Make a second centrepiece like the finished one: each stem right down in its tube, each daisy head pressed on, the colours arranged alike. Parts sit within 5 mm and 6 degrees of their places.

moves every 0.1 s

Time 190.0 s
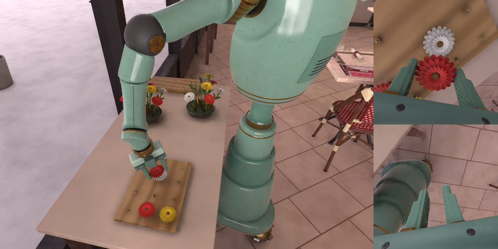C539 R600642560501600500570499572022e669562565 L472667383525597505589475538056e475544379

L508489554496493495500
L507490556495493497500
L508490558495493499500
L509490558495493501500
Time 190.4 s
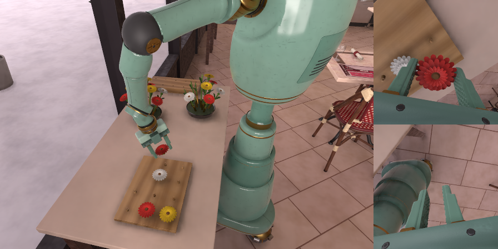C539 R600642560501600500570499572022e669562565 L475663406530595501584474547056e473544380

L509490559495493501500
L507490558495493501500
L506490557495492501500
L507491555495492501500
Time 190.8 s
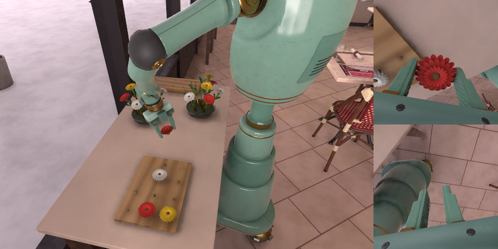C539 R600642560501600500570499572022e669562565 L478658430528596497579479557056e475555382

L508491556495493501500e507544518
L509491557495493502500
L510491557495492502500
L510490557495492501500
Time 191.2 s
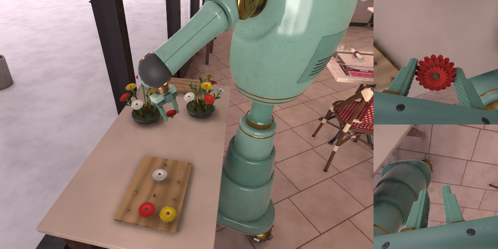C539 R600642560501600500570499572022e669562565 L482655454527596493573485567056e477573392

L509489556496493499500
L508489556497493497500
L508490557498493496500
L508491559498492496500
